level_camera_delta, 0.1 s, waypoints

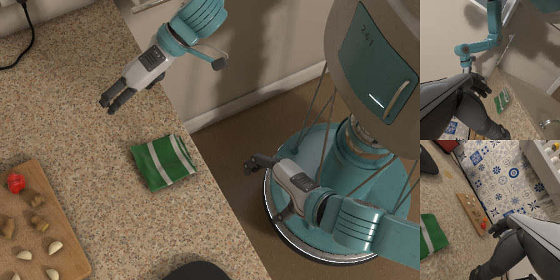R -107 1052 608, -35 94 2, -70 -25 -67, 82, tips 15 -2 124, 21 95 126, 4 95 126. L 145 1041 408, -42 91 6, 45 26 -86, 82, tips 15 2 125, 22 -95 126, 4 -95 126. Camera 2094, 4 90 44, 100 -4 0

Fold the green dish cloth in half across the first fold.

R508520485489502487499t500501500i500500500m500500500 L500500500500500500499t500500500i500500500m500500500
